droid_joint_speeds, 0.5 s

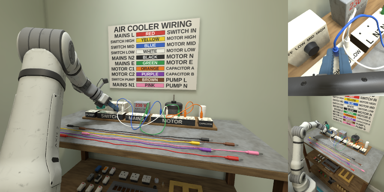R joints -26 23 88 -56 60 93, 684 126 69, 58 -51 -63, -66 -75 0, 10. Torso joints 200. Camera -55 -208 248, 97 22 -14, 22 -97 0

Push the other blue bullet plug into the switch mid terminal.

[-0.01, 0.00, 0.01, -0.05, -0.01, 0.05, 1.00, 0.000]
